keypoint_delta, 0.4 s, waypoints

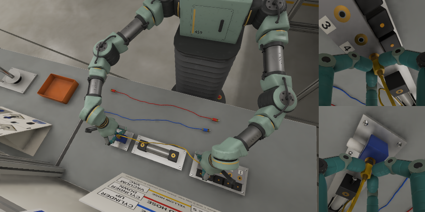R -304 803 219, 9 99 -11, 33 7 94, 15, tips 0 -19 132, 7 5 129, -15 10 133. L 114 807 71, -14 99 -2, -33 -7 -94, 14, tips 0 19 132, 6 -4 128, -16 -9 132. Base. Camera 883, -10 90 42, 99 11 0

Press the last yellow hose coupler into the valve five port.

R506500495498499493502501503t500503501i505503504m500498500 L492494498498500495502500505t500497501i506497505m501501500 B500500500
